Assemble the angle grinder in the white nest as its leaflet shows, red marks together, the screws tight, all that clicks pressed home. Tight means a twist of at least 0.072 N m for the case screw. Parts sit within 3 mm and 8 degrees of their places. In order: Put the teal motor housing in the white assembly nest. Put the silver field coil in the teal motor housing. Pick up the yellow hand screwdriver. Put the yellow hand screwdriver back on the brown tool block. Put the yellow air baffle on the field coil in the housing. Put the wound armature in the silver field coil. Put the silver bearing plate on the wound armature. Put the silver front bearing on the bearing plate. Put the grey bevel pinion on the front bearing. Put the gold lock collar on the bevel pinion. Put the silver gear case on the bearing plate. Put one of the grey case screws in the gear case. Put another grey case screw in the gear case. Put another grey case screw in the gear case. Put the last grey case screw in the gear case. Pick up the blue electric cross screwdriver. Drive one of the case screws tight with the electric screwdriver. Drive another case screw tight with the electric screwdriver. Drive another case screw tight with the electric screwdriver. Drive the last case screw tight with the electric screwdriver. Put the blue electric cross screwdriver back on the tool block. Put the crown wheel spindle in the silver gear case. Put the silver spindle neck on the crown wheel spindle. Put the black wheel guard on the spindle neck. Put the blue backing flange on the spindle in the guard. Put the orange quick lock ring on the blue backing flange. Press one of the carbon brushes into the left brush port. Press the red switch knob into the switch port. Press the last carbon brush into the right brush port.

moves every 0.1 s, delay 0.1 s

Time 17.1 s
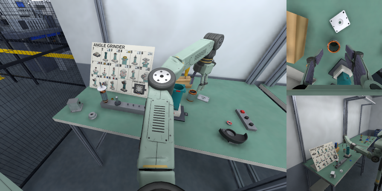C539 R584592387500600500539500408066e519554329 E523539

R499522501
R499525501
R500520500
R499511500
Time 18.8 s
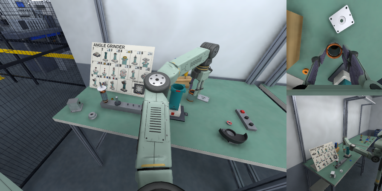C539 R583602387500600500539500408048e515559331 E523539

R495477496
R489473493500499500500
R484468493499498499500
R480462494500498499500
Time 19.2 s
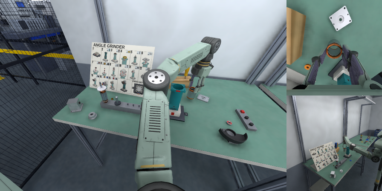C539 R581594386500600500539500408048e514555330 E523539

R476457495501499499500
R474452497502500498500
R472449498503500498500
R471450496503501498500
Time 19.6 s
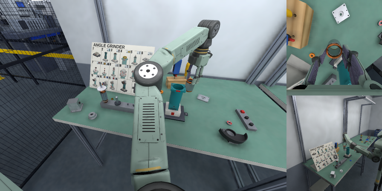C539 R569574384503600502541501409048e505544325 E523539

R471453490503502499500
R470457483502503499500
R471465474501504500500
R472475464499505502500
